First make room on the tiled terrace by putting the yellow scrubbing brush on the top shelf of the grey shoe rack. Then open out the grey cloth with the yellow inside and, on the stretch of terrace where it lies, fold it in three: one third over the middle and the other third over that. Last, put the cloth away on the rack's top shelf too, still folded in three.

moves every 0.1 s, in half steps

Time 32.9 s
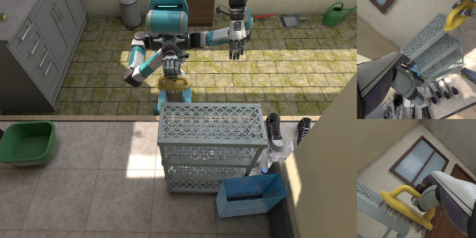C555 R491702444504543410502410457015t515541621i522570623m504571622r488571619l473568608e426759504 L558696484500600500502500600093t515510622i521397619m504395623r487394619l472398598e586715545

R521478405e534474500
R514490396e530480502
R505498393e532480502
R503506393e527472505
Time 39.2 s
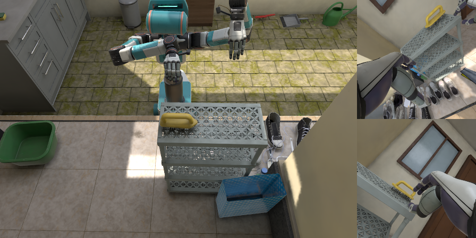C555 R492709449504560420503420440034t515523622i521572623m504572623r487572619l473574608e410726514 L558696484500600500502500600093t515510622i521397619m504395623r487394619l472398598e586716545

R500500500
R500502502t500501500i500499500m500499500r500499500 L500500500t500499500i500501500m500501500r500501500l500501500
R498512504502496500500t501503500l500499500 L500510498t500495500i500504501m500505500r500505500l500503502
R495528509504492502500t500501500l500501500 L500526496t500492500i500507502m500508500r500508500l500505503
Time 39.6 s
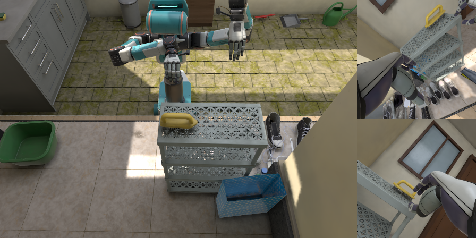C555 R491711450505561421504421439032t515525622i521571623m504571623r487572619l473574608e410727514 L558698484500600500503500600093t515507622i521399620m504398623r488398620l472400599e586716545

R492554515508488503500l500499500e466522500 L499548492500502500500t500490500i500509503m500510500r500510500l500507504
R488576522511484505500t500499500e454532501 L499566488t500489500m500511500r500510500l501507503e534536516
R489590523513480507500l500499500e446546500 L498578482500502500500t500489500i500506501m500511500r500511500l501507503e537540520
R487596526515478504500e444552503 L498584482500504502500t500489500i500507501m500511500r500511500l500508503e536546516
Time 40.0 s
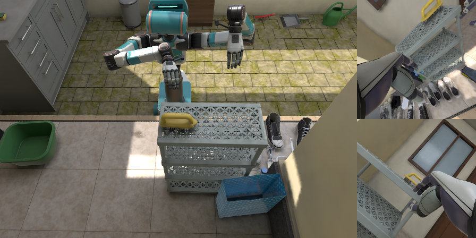C555 R489729454513568427515426434032t515524622i521571623m504571623r487572619l473573608e401734514 L558713481501600500504500600068t515494622i521409622m504412623r488411620l472409604e593724547

R487600528515476504500e442554507 L500588482t500491500i500509501m500511500r500511500l500508503
R487602528515476506500e445552511 L500586482500502500500t500493500i500510501m500511500r500511500l500508502
R485600526515476506500e449550514 L498586482500504500500t500495500i500510500m500505500r500505500l500509502
R485600526515478506500 L498586482t500495500i500509500m500504500r500504500l500503501
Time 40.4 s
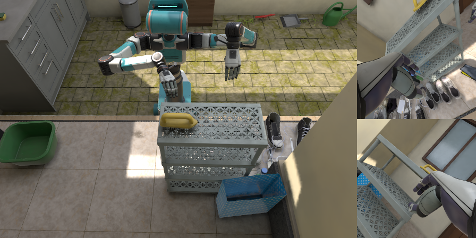C555 R487751460522575438530434431032t515524622i521571623m504571623r487572619l473573608e389746516 L558732476500600500507499600048t515485622i521421623m504423623r488422620l472420607e600734550

R487600528515478506500 L500586482500502500500t500495500i500502500r500502500
R489600527515476506500 L498586482500504500500t500501500i500503500m500502500l500502500
R487600526515476504500e460546523 L498586482t500499500
R487600526515478504500e461538525 L498586482498502500500t500498500
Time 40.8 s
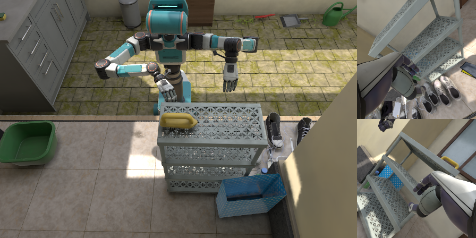C555 R484774467528582451545443431032t515524622i521571623m504571623r487572619l473573608e379757520 L557752472501600501509499600043t515482622i521425623m504425623r488424620l472422607e603743552

R487600526515478506500 L498588482498502502500t500496499i500503500m500502500
R489598527515476506500 L498586484500504502500t500498500i500501500m500501500l501502501
R491598527513474509500 L495588489500504500500i500499500m500499500
R495598525511474511500e486522514 L489588495i500499500m500499500l501501500
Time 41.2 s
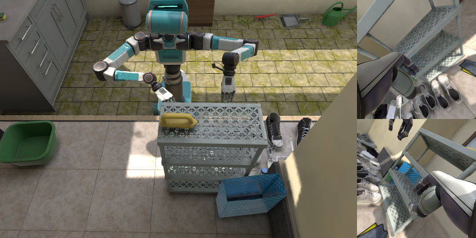C555 R482796473530589465561454435032t515524622i521571623m504571623r487572619l473573608e373766525 L556771469500600500511500599040t515480622i521425623m504425623r488424620l473424607e606751555

R501598526510472515500e495510505 L483588506500502500500l500499500
R505596528508470517500e504506498 L479588513500504500500
R505596528508470517500e513500490 L476586515
R507596527508470517500e520496484 L476588517500502500500
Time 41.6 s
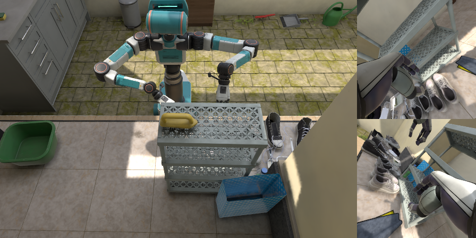C555 R483818479526594477579466449032t515524622i521571623m504571623r487572619l473573608e373767525 L551790472500600500513500599040t515480622i521425623m504425623r488424620l473423607e608756558

R507594527508470519500e526494479 L476588519500502500500
R507594527508470519500e533490474 L476588517500504500500
R507594527508470519500 L476588517
R509596527506468519500 L476590517500502502500
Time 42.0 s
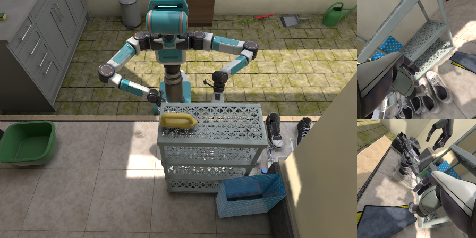C555 R485839486516598487593481467032t515524622i521571623m504571623r487572619l473573608e380766519 L546810475500600500515500599040t515480622i521425623m504425623r488424620l473423607e608760559

R509596529506468517500 L474588519498504502500
R507594527508470517500 L476586519
R507586525508472517500 L478578515500502500500
R509574521506476515500 L481570512500502500500
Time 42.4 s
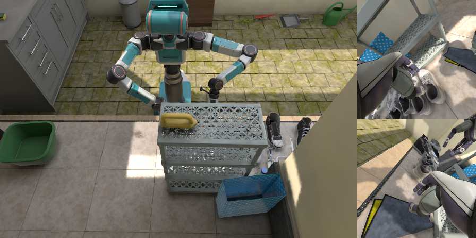C555 R486860492505600495599494488032t515524622i521571623m504571623r487572619l473573608e399759510 L541829479500600500517500598040t515480622i521425623m504425623r488424620l473423607e607766557

R506562517504480514500e627456469 L483560512500502500500
R501544512501486510500e581484484 L487542510500502500500e495508489
R499530510503490506500e534508494 L491526507
R501524508503492506500e516518496 L493518505
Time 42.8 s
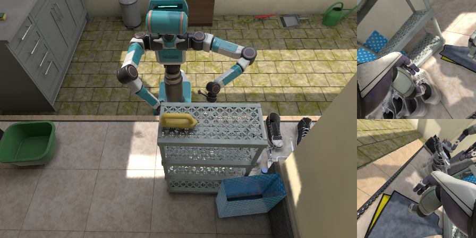C555 R486869494500600497600500499032t515524622i521571623m504571623r487572619l473573608e417754505 L538837481500600500519500598040t515480622i521425623m504425623r488424620l473423607e606768555

R503524508503494506500 L495522507
R505524507501494506500e514518498 L495520505500502500500
R503522510500492504500e512520499 L495518505
R503522508500492504500e512520499 L495520505
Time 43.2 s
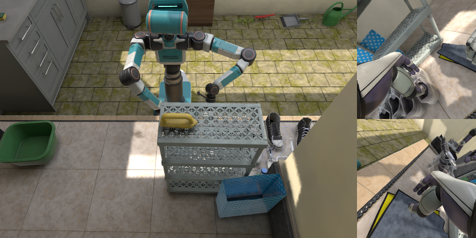C555 R487874496496600498600504504032t515524622i521571623m504571623r487572619l473573608e420759505 L537842481500600500520500598040t515480622i521425623m504425623r488424620l473423607e606770554

R503528508503492506500e514522498 L495526505
R503528510503490506500e516524498 L493526505
R501520506e510516499 L493518505
R498506502500498502500e502506500
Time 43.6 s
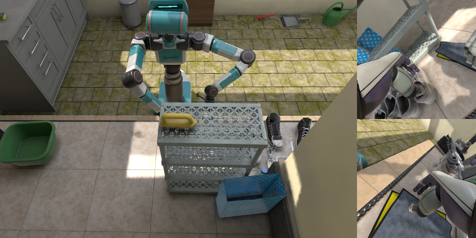C555 R487879497493600500599507509032t515524622i521571623m504571623r487572619l473573608e423763504 L536847482500600500520500598040t515480622i521425623m504425623r488424620l473423607e605772552

hold
hold
R500500500 L500500500
R500502500
R507512507
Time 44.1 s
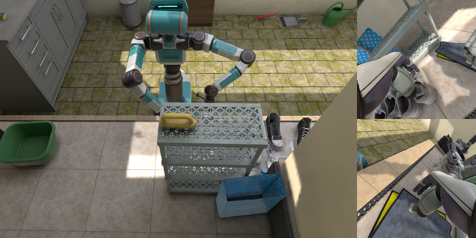C555 R487879497492600499599508510032t515524622i521571623m504571623r487572619l473573608e422763504 L536847482500600500520500598040t515480622i521425623m504425623r488424620l473423607e605772552

R514524516
R519540524500502498500
R521552524
R514550516
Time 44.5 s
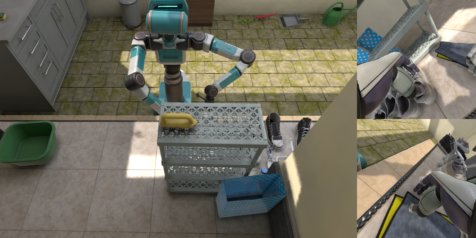C555 R491888501493600500599507509032t515524622i521571623m504571623r487572619l473573608e426772505 L536847482500600500520500598040t515480622i521425623m504425623r488424620l473423607e605772552

R507536507
R502522502
R498516500
R496516500
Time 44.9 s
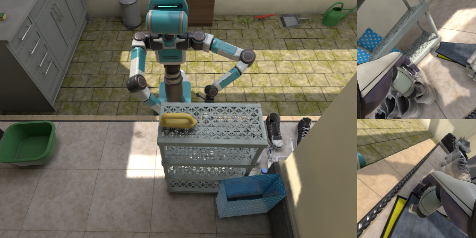C555 R493892502494600499599506509032t515522622i521570623m504569622r487572619l473573608e427776505 L536846482500600500520500598040t515480622i521425623m504425623r488424620l473423607e605772552

Rt500502500m500503501
hold
Rt500503500m500504501
hold
R496512500m500505501
R496508500m500505502
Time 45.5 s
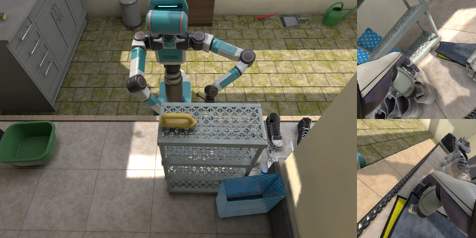C555 R493892502494600500599506509032t515523622i521571623m504570622r487572619l473573608e427776505 L536847482500600500520500598040t515480622i521425623m504425623r488424620l473423607e605772552

R496506502t500503501i500501501
R498504500t500502500m500502501r500499500l500498500
R498504502t500504500i500496500m500497501r500496500l500496500
Rt500507499i500492499m500498500r500493500l500494500
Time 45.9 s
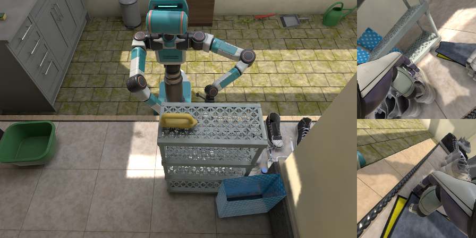C555 R493892502493600499599507509031t515524622i521571624m504570623r487570619l473571608e427775506 L536846483500600500519500598040t515480622i521425623m504425623r488424620l473423607e605772553

R498506502t501514496i500489498m500496499r500492500l500493500 L500500500
R496506500t502519494i499488497m500495498 L500500498
Rm500495499r500497500
Rr500498500l500498500
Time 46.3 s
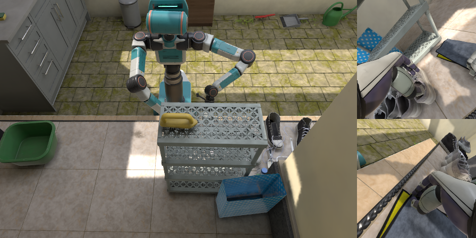C555 R493892502494600499599506509006t516540618i520558621m504565621r487562619l473564608e427776505 L536847482500600500520500598040t515480622i521425623m504425623r488424620l473423607e605772552

Ri500496500m500497500
R498504502t501505499r500498500l500498500
Ri500495499m500497500r500498500l500498500
R496504502t501507498i500493498m500496500r500497500l500496500
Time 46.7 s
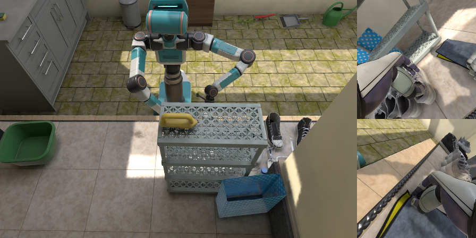C555 R493892502494600499599506509004t516541618i521558622m504563621r487560619l473562608e427776505 L536846482500600500520500598040t515480622i521425623m504425623r488424620l473423607e605772552

R496506500t501508498i500493498m500495500r500496500l500496500
Rt501508497
Rt501509497i500492498l500498500
R496504502m500497500r500498500l499498500
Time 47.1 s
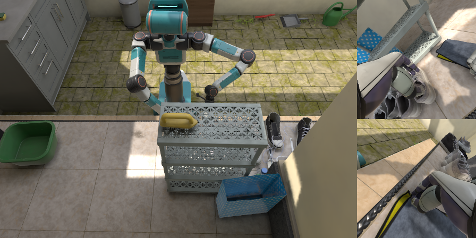C555 R493892502494600499599506509001t516542619i521557622m504559621r487556619l473558608e427776505 L536847482500600500520500598040t515480622i521425623m504425623r488424620l473423607e605772552

Rt501509497i499491497r500498500
Rt501510496i499490497m500497499r500498500l500498500
Rr500498500
hold
R500498500l500499500
R498494500t501510496
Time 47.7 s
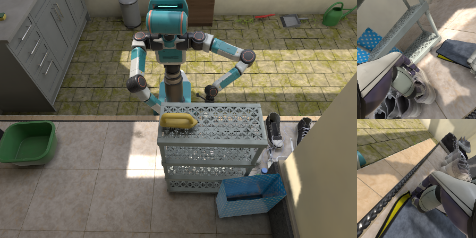C555 R493892502493600499599507509000t516543619i521557622m504557621r487553619l473556607e427776505 L536847482500600500520500598040t515480622i521425623m504425623r488424620l473423607e605772552

R494490501
R490478499t501511496m500497499
R488464497
R481456496
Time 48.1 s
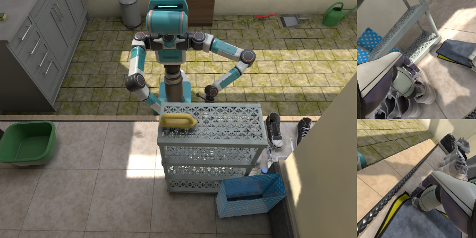C555 R491887502493600499599507509000t516543619i521557622m504557621r487553619l473555607e425771505 L536847482500600500520500598040t515480622i521425623m504425623r488424620l473423607e605772552

R475456493r500499500l500499500
R475464491i499490497
R481474494
R490486497
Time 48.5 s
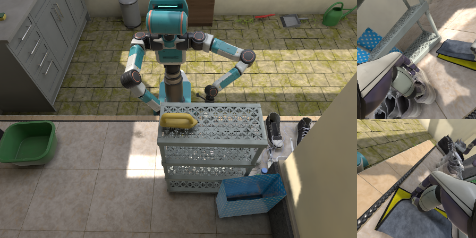C555 R486880500493600499599507509000t516543619i520557622m504557621r487552619l473554607e420764505 L536847482500600500520500598040t515480622i521425623m504425623r488424620l473423607e605772552

hold
hold
R494496497500504500500 L491506505
R485490494500510498500 L477518511
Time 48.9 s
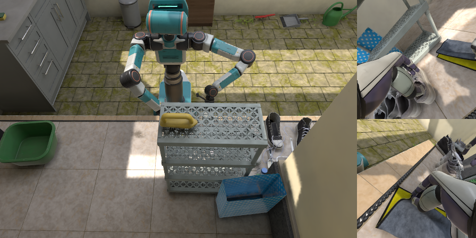C555 R485879500493600500599507508000t516543619i520557622m504557621r487552619l473554607e419763505 L535847483500600500520500598040t515480622i521425623m504425623r488424620l473423607e605772552

R471484489500520496500 L460532519
R460480485499528494500 L447544524
R454476483499532494500 L437552530
R451476482499532494500 L431556532
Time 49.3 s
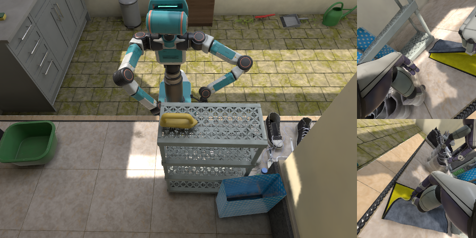C555 R477875497497600500599503489000t515543619i520557622m504557621r487552619l473554607e408760507 L524856488500600500520500598040t515480622i521425623m504425623r488424620l473423607e600780546

R448480482499534494500 L430554535500498500500e457550457
R445484480499534494500 L428552535500494500500e451554458
R443488479497534494500 L425548533500492500500e445560460
R443494479497536494500e441504527 L426546535500490500500e437564463
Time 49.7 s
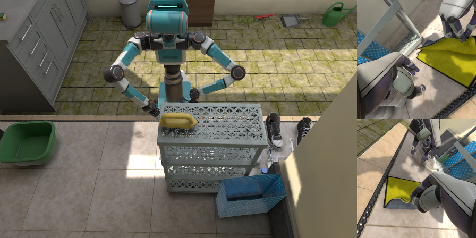C555 R465871492501600499593498464000t515543619i520557622m504557621r487552619l473554607e393760512 L509868495500600500516500599040t515480622i521425623m504425623r488424620l473423607e589792537

R443496481497536494500i500490497e445506529 L424544537500488500500e432566468
R443496479497534494500e443510533 L424542537500488500500e426566474
R445498480498532496500e444516535 L428540535500488500500e427562480
R451496482498528496500e448520536 L435536530500490500500e432556486
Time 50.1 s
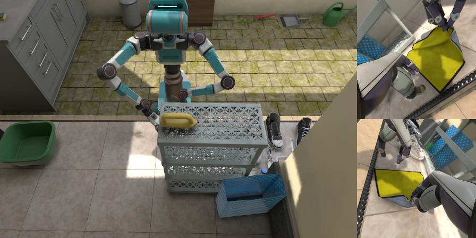C555 R453870488505600496580494441000t515543619i521556621m504557621r487552619l473554607e380762519 L492877503500600500507500600040t515480622i521425623m504425623r488424620l473423607e574806531

R464498486498522496500 L450528522500492500500e447542494
R477498491498514498500 L469516514e466526498
R490498497498506500500 L487506508498498500500e484512500
R496500500 L496502504
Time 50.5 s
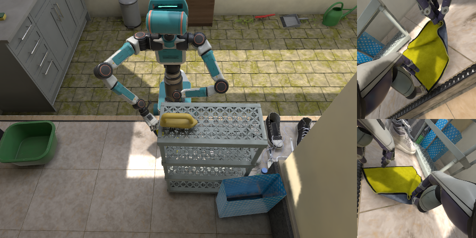C555 R447870485506600494573492432000t515543619i521556621m504557621r487552619l473554607e375764524 L485882506500600500503500600040t515480622i521425623m504425623r488424620l473423607e566812530

hold
hold
L498508500
L496518500
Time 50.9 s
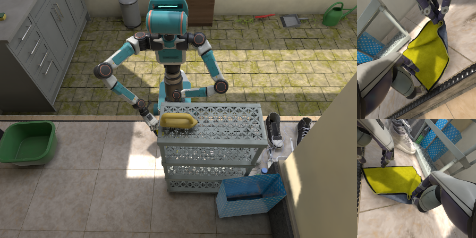C555 R447870485506600494573492432000t515543619i521556621m504557621r487552619l473554607e374764524 L485882506500600500503500600040t515480622i521425623m504425623r488424620l473423607e566813530

L492530501
L490538499
L492536501
L494528503e488508501
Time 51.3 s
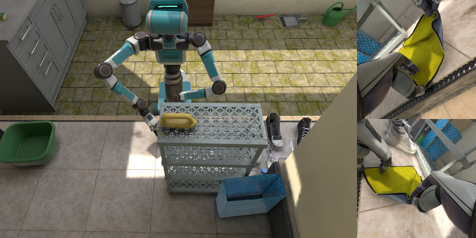C555 R447870485506600494573492432000t515543619i521556621m504557621r487552619l473554607e374764524 L483890506500600500503500600040t515480622i521425623m504425623r488424620l473423607e563816532

L498518500500500500500
L500510500
hold
Li500499500
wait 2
Lt500496500i500504500m500503500r500504500l500504500
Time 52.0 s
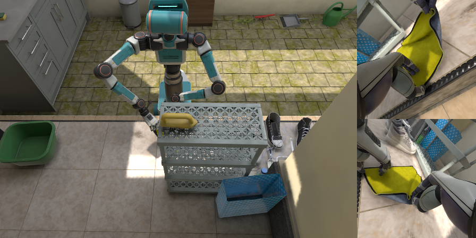C555 R447870486506600494573492432000t515543619i521556621m504557621r487552619l473554607e375765524 L482892506500600500503500600039t515480622i521426623m504426623r488424620l473423607e561817531

Lt500496499i500502500m500501500r500507500l500506500
Lt501489498i500505500m500502500
L502506502t502483495i500509498m500504499r500504500l500503500
Lt502483495i500510498m500505499r500503500l500502500
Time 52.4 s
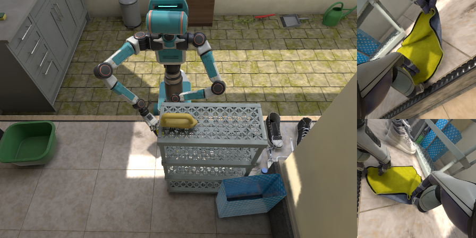C555 R447870486506600494573492432000t515543619i521556621m504557621r487552619l473554607e375764524 L482892506500600499503501600026t516470620i521430623m504428622r488431620l473429607e561817531

Li500509498m500505499r500503500l500503500
Lt500494499m500504500r500503500
L500506504i500504500m500503500l500503500
Lt500498500i500504500m500503500r500503500l500503500
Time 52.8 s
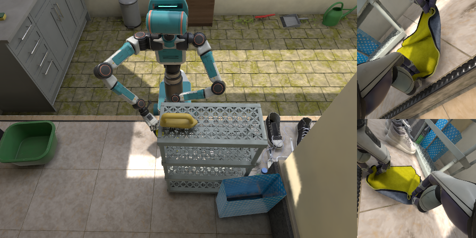C555 R447870486506600494573492432000t515543619i521556621m504557621r487552619l473554607e374764524 L482892506500600499503501600007t517458617i521438621m504434621r488434620l472432607e561817532

Lt500497500i500504500r500503500l500503500
Lt500496499i500504499m500503500r500503500l500503500
L502508504i500504499m500503500r500503500l500503500
Lt500496499i500505499m500503500r500503500l500503500
hold
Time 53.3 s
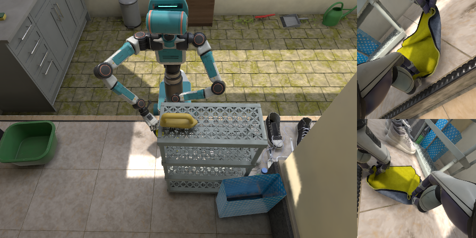C555 R447870486506600494573492432000t515543619i521556621m504557621r487552619l473554607e374764524 L482892506500600499503501600002t517457618i521440622m504439621r488439620l472437607e561817532

Lt500495498m500502500l500502500
Li500506499r500502500
Lt500494498m500502500l500502500
R500498500 L502504504m500502500
R502496498e495504505 L502496504t500493497i499507498m500503500r500502500l500502500
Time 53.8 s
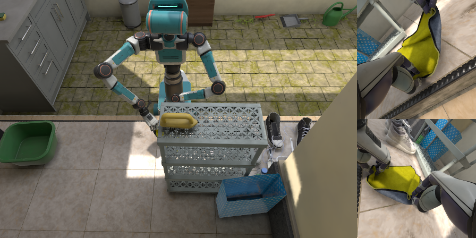C555 R447870486506600494573492432000t515543619i521556621m504557621r487552619l473554607e374764524 L482892506500600499503501600002t517457618i521441622m504440621r488441620l472440607e562817532

R502492496e495502505 L504480498
R501488494e496496502 L505462491t500493497
R503482488e498486500 L508446481t500492497
R504472481e502482498 L511436473i500508498l500501500
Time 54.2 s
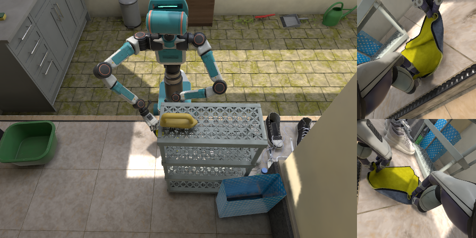C555 R448868484506600494573492432000t515543619i521556621m504557621r487552619l473554607e374764524 L483885504500600500503500600001t516457618i520441622m504441621r488443620l472441607e564813530

R505460475 L515428460r500501500
R506450469 L520424449m500502500
R508444463 L521420443t501491496i500509497m500503499r500502500l500502500e526444479
R510442463 L523420443m500504499e524440479
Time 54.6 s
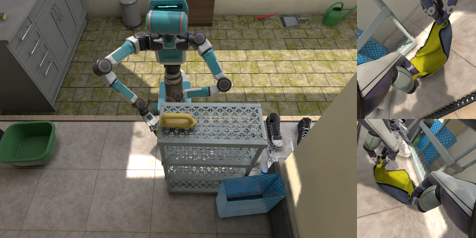C555 R449858477506600494573491432000t515543619i521556621m504557621r487552619l473554607e377754522 L487869494500600500503500600001t517457618i521441622m504442622r488444620l472442607e569803525

R508442463 L523418441e524444483
R507444461 L523420441e522448485
R509446459500502498500 L525424437498502500500t500491497e521448489
R509450457498504498500 L526430432496506500500
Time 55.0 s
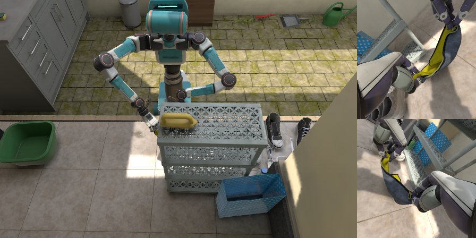C555 R451846468507600494572491432000t515543619i521556621m504557621r487552619l473554607e383742520 L492851480500600500503500600000t517456618i521440622m504443622r488445620l472444607e574791522

R508454453496506496500 L530436428492510501500
R510462450495506495500 L531444424488512501500
R512464448493508495500 L533448420486514502500
R512464448493510495500 L535450419486514502500e521464504
